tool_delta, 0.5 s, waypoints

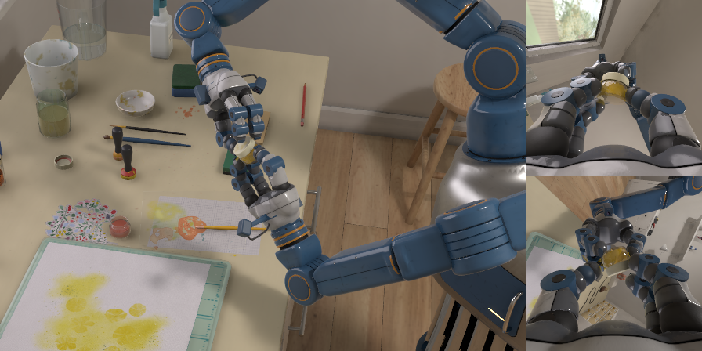R 1 877 1192, 37 50 -79, 34 -86 -38, 31, tips 0 -28 116, 15 26 117, -15 26 117. L 28 904 1155, -47 -67 57, 45 -74 -50, 26, tips 0 25 116, 15 -24 117, -15 -24 117. Camera 1142, 3 63 78, 100 -5 0

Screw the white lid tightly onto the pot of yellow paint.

R500500500500500501499t500500500i500500500m501500500 L501500501500500500485t500494497i498503499m502508497
